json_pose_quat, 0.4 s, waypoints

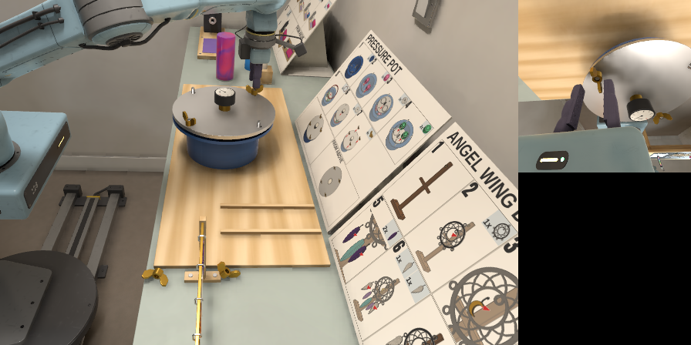R 658 116 159, 0 0 -100, 12 -99 0, 30. Base. Camera 565 -737 549, 11 79 -60, 99 -8 8
{"arm": {"position": [0.658, 0.116, 0.159], "rotation": [0.001, -0.998, -0.062, 0.001], "gripper": 0.030}, "base": [0.000, 0.000, 0.000]}

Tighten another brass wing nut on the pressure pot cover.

{"arm": {"position": [0.658, 0.118, 0.139], "rotation": [0.000, -0.998, -0.062, 0.002]}}
